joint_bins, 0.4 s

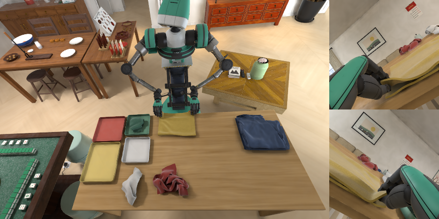R joints 61 48 -114 104 -47 -72 128, 502 -160 27, 73 4 -69, 68 3 73, 0, tips 14 38 125, 20 50 126, 3 47 125, -12 47 121, -27 49 109. L joints 42 44 -92 103 -53 -67 114, 497 105 30, 73 -5 -69, -68 5 -73, 0, tips 15 -36 125, 23 -51 126, 3 -51 126, -12 -47 122, -28 -49 109. Torso joints 288. Base. Camera 1280 -20 1108, -61 -8 -79, -1 100 -9

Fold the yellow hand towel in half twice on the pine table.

126 126 128 125 124 125 130 0 128 127 129 128 128 128 128 129 128 128 129 128 128 129 128 126 126 127 124 122 126 132 0 128 129 129 128 127 128 128 128 128 128 128 128 128 128 128 128 128 128 128
